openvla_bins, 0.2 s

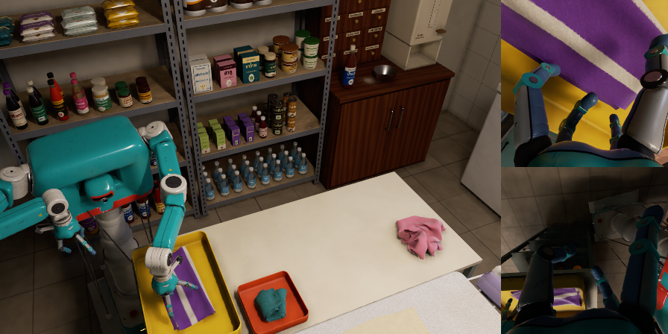R -626 277 1480, 2 76 65, 47 -58 67, 36, tips 0 -25 123, 92 0 112, 0 24 123, -96 0 109. L -281 446 1430, 2 76 65, 96 -20 20, 70, tips 0 96 108, 52 0 123, 0 13 102, -73 0 123. Base. Camera 1307, -2 -76 -64

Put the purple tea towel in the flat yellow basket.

128 128 128 128 128 128 74 128 128 128 128 128 128 128 128 128 128 128 128 128 128 128 128 128 128 141 128 129 128 128 128 128 128 129 127 128 128 128 128 128 128
